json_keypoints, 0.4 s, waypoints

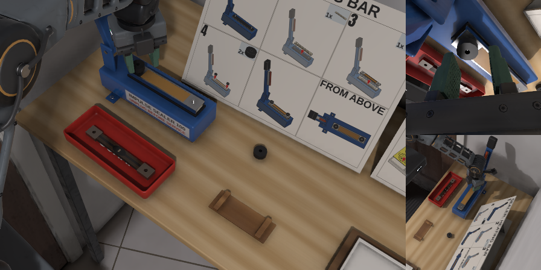R 553 152 112, 0 0 -100, 88 -47 0, 38. Camera 107 -375 815, 45 37 -81, 65 -76 2
{"arm": {"points": [552.6, 151.6, 231.6, 527.4, 165.4, 111.5, 578.7, 138.0, 111.6]}}

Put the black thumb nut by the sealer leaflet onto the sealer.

{"arm": {"points": [575.8, -3.2, 232.9, 548.0, 2.5, 112.7, 605.0, -9.7, 113.1]}}
